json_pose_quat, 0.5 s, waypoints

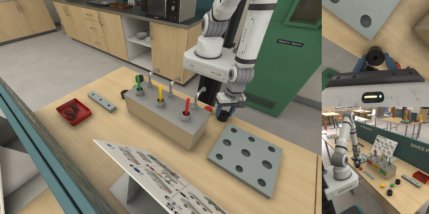R 340 252 33, 0 0 -100, 67 -74 0, 53. Base. Camera 903 322 556, -55 -46 -70, -63 78 -2
{"arm": {"position": [0.340, 0.252, 0.033], "rotation": [0.001, -0.933, -0.359, 0.002], "gripper": 0.053}, "base": [0.000, 0.000, 0.000]}

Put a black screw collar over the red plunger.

{"arm": {"position": [0.342, 0.252, 0.074], "rotation": [0.002, -0.934, -0.357, 0.001], "gripper": 0.043}}
